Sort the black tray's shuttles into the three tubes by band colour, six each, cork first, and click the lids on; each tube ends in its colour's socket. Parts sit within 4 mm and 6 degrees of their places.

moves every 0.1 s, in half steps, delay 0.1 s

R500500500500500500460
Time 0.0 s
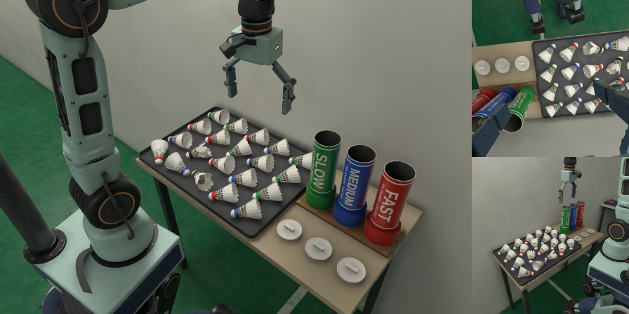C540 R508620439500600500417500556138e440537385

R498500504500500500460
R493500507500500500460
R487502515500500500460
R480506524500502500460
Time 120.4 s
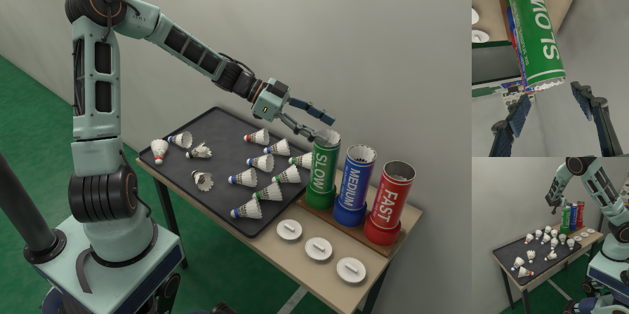C540 R549641440585540465538500593076e431555432

R491470513
R482468529502500504500
R473474540503500510500
R463484555505498514500
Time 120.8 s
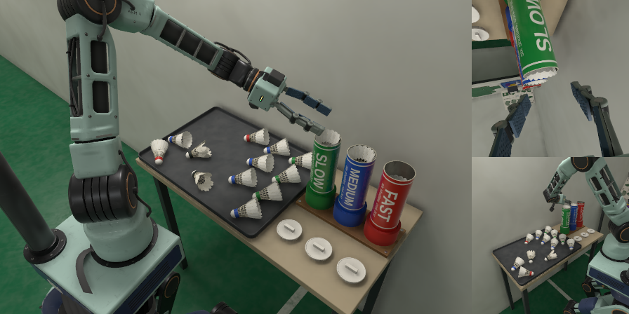C540 R545635445583544466538500593076e430552426

R456492569508496521463
R451502576510496527500
R451508578511496531500
R451516578513496533500
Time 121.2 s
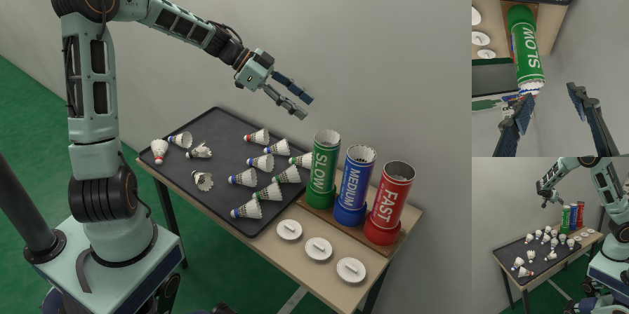C540 R534634461574561472535501594049e432549423

R456518573513496533500
R458522567513496533500
R458524565513496533500
R459526561513496533500
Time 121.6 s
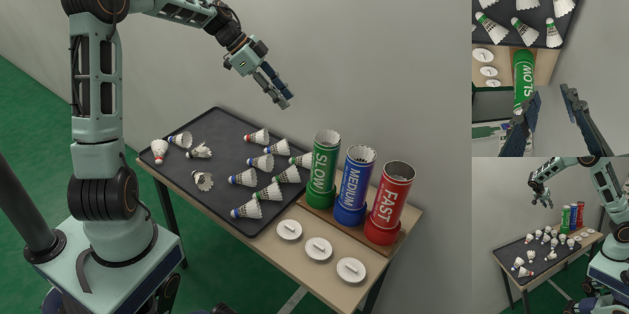C540 R524639476558579481532500595039e437550424

R461526557513496533500
R463530557513494535500
R463532557513494535500
R463536557513496533500
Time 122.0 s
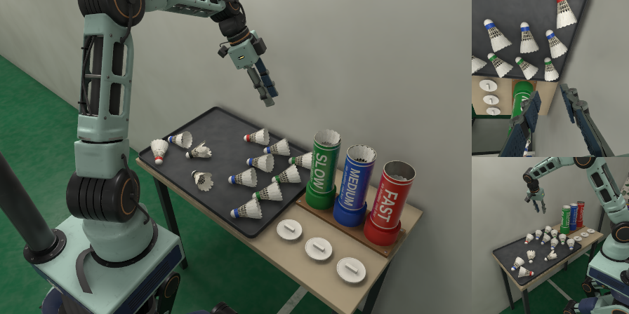C540 R516645489536593490528499596039e444553426

R463540557513496533500
R463546557513496533500
R465552555513496533500
R465562555513496533500
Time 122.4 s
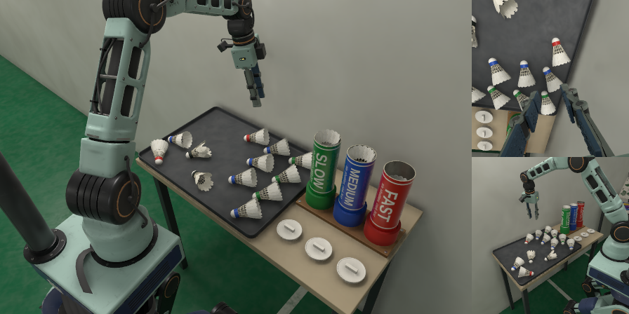C540 R508654501513599499526497597039e452559432

R465574555515496533500
R470582546513496531500
R475586536512496525500
R484586525509498517500
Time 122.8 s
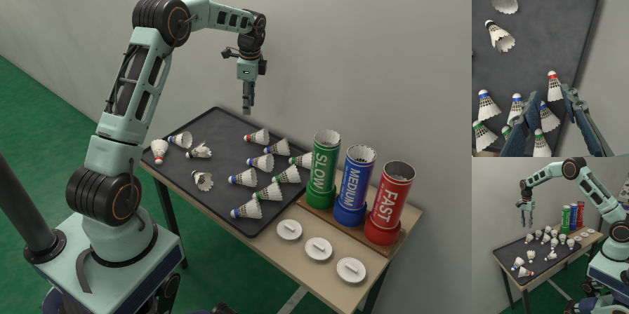C540 R501671512490599508524494597039e463569437

R491582515505500510500
R498572506503500506500
R500564502
R500550500
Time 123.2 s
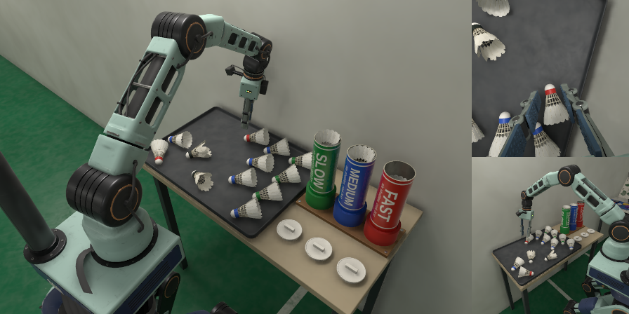C540 R500687514484598511524493597039e468577441

R498544500
R500540500
R500540498
R500540498
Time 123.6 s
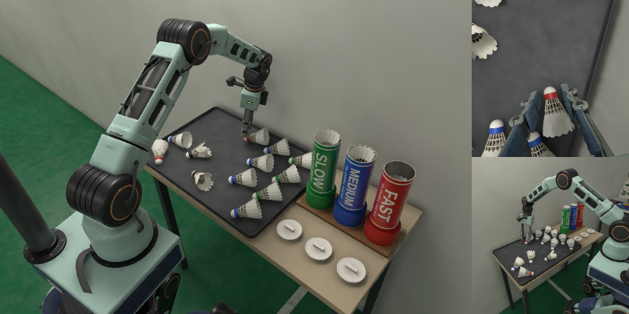C540 R500696514484598511524493597039e469581444

R500534500
R500526500
R502516500
R500508498
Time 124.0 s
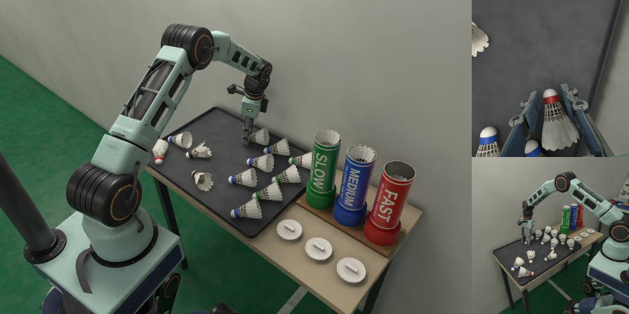C540 R500702514484598511524493597039e470585445

hold
hold
hold
R500500500500500500482
hold
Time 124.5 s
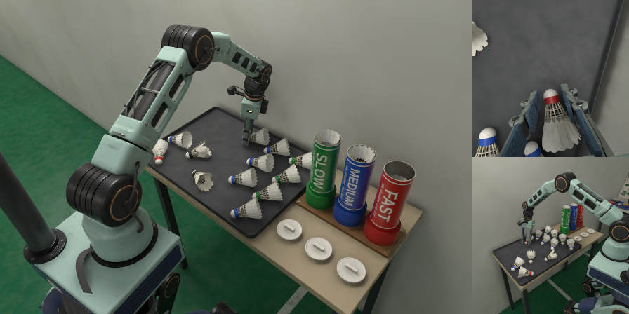C540 R500702514484598511524493597039e470584445

hold
hold
hold
hold
hold
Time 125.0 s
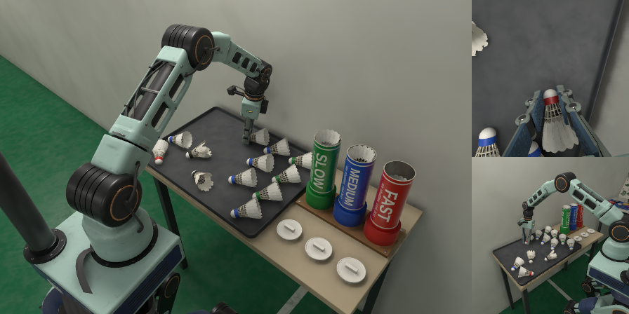C540 R500702514484598511524493597025e470584445

hold
R500496500
R500488500
R500476500
R500466500
R500452500
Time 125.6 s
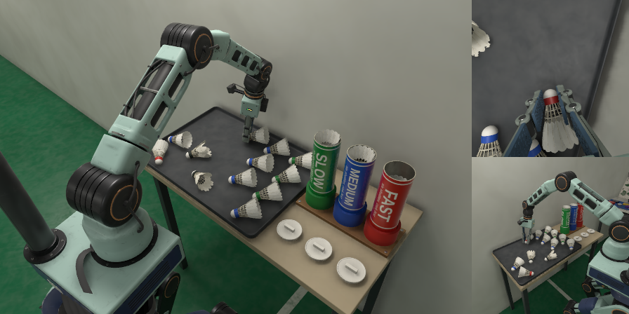C540 R500698514485598511524493597025e469582444

R500440500
R502426496498500498500
R507416493496500496500
R513408483497500492500
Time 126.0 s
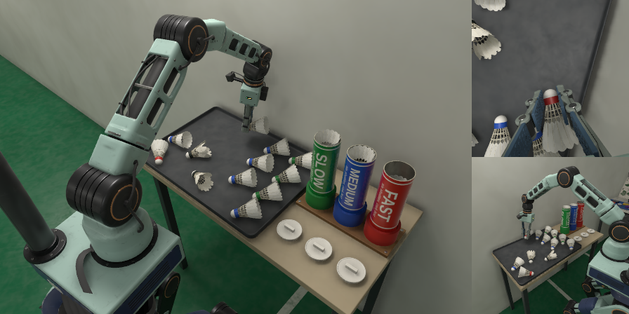C540 R500684513486598511524493597025e466574440

R520410472495500488500
R529414460493502483500
R540416451492502479500
R545424444492502477500
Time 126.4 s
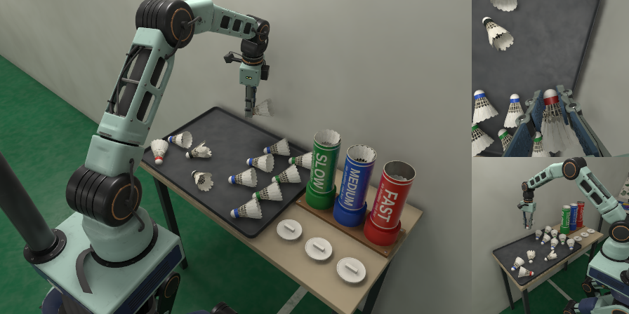C540 R505665506496600507524494597025e460563433

R549432438490502475500
R554442432490500473500
R554450430488500471500
R559452425489502469500
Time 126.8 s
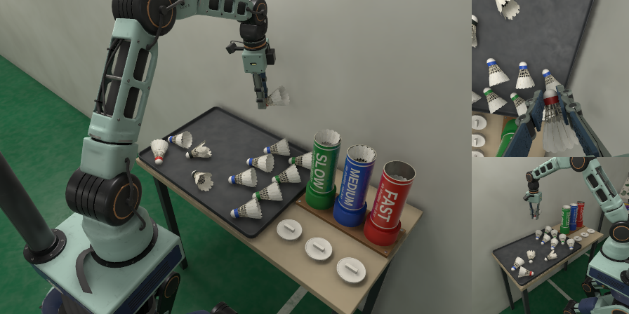C540 R516651493515599502524495597025e453554425

R559456425489504469500
R561462423489502467500
R561468423489502467500
R561470423489502467500
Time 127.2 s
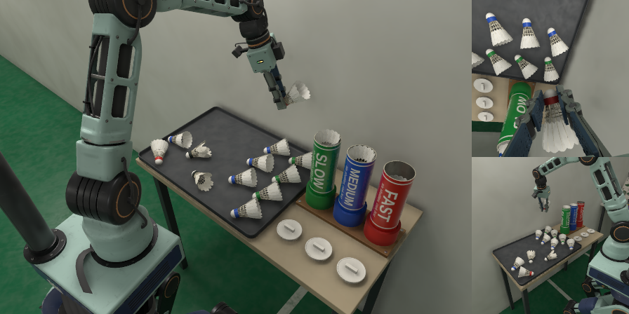C540 R529642476538592494524496597025e446548418

R561474423489502467500
R561476423489502467500
R561478423489504467500
R563482419489504467500e491494489
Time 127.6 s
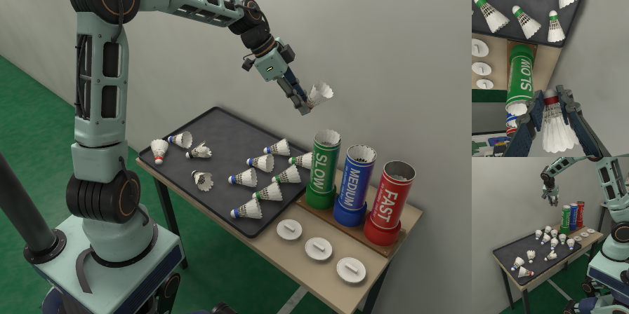C540 R542636459559580487525498597025e442545413

R565482417489502469500e495496494
R565486417488502471500
R563490419490502471500
R561492419492502473500
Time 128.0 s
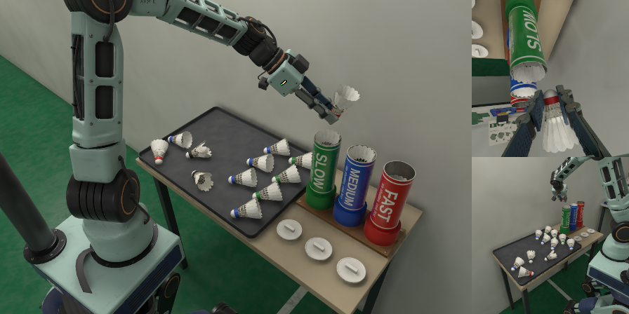C540 R556633441575563480527500596025e441545414

R561494419492502475500
R563500417492502477500
R565504417494500479500
R559510423495500484500e517540560
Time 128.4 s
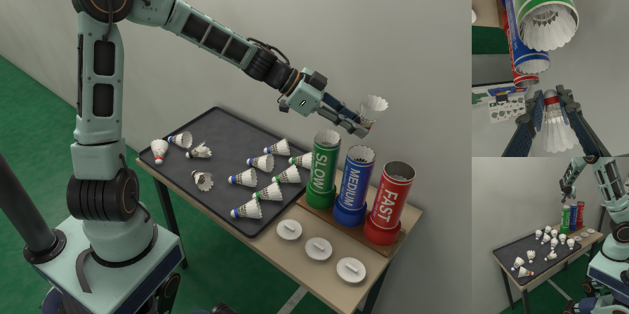C540 R570632423584548476528500596025e442550423

R550516432495502488500e530538547
R543524443497502492500e542528526
R536530455
R523532470
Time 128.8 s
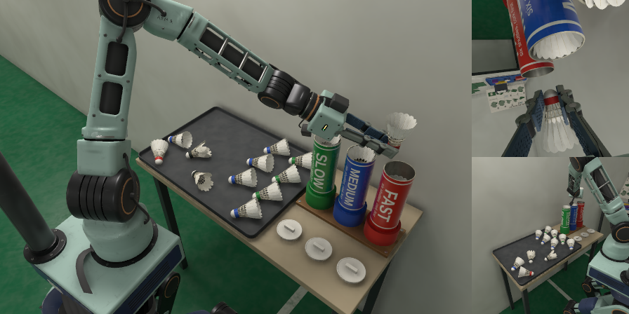C540 R581636410588541474528501596025e450556429

R513532483e540498477
R507526493e530494476
R502514496e517496485
R498506500
